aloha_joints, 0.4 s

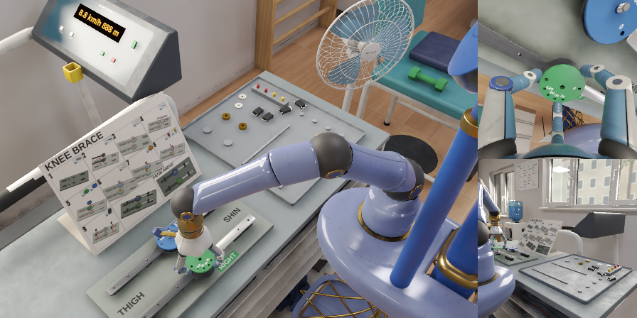R joints -71 46 -24 77 18 63 134, 367 450 71, 0 -5 -100, 2 -100 5, 72, tips 0 -36 146, 42 24 147, -42 25 146. Torso joints 538. Base. Camera -133 888 1138, 44 -53 -72, -76 -65 1
[-1.242, 0.804, -0.426, 1.342, 0.306, 1.107, 2.339, 0.51, 0.000, -0.036, 0.146, 0.042, 0.024, 0.147, -0.042, 0.025, 0.146, 0.538, 0.000, 0.000, 0.000]

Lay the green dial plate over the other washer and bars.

[-1.240, 0.804, -0.425, 1.346, 0.307, 1.102, 2.336, 0.41, 0.000, -0.032, 0.145, 0.032, 0.021, 0.146, -0.031, 0.022, 0.145, 0.538, 0.000, 0.000, 0.000]
